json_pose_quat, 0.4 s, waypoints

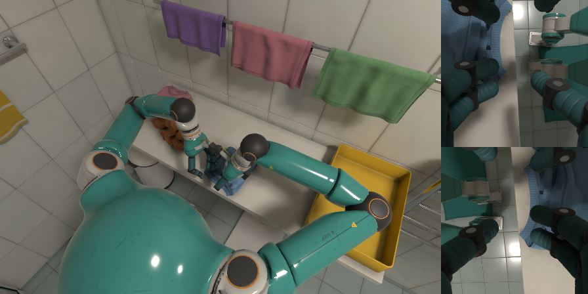R 319 -8 947, -11 37 -92, 99 2 -11, 28, tips 0 -23 146, 12 22 147, -12 22 147. L 320 63 944, -10 -35 -93, -99 4 9, 28, tips 0 23 146, 12 -22 146, -12 -22 147. Base. Camera -10 -258 1667, 48 37 -79, 58 -81 -2
{"right": {"position": [0.319, -0.008, 0.947], "rotation": [0.170, -0.694, -0.693, -0.094], "gripper": 0.028, "thumb": [0.000, -0.023, 0.146], "index": [0.012, 0.022, 0.147], "middle": [-0.012, 0.022, 0.147]}, "left": {"position": [0.320, 0.063, 0.944], "rotation": [0.161, 0.686, -0.703, 0.091], "gripper": 0.028, "thumb": [0.000, 0.023, 0.146], "index": [0.012, -0.022, 0.146], "middle": [-0.012, -0.022, 0.147]}, "base": [0.000, 0.000, 0.000]}

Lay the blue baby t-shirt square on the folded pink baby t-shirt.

{"right": {"position": [0.448, -0.024, 0.938], "rotation": [0.237, -0.683, -0.690, -0.018], "index": [0.012, 0.021, 0.147], "middle": [-0.012, 0.021, 0.147]}, "left": {"position": [0.451, 0.058, 0.936], "rotation": [0.228, 0.657, -0.719, 0.010], "thumb": [0.000, 0.022, 0.146], "index": [0.012, -0.021, 0.146], "middle": [-0.012, -0.021, 0.147]}}
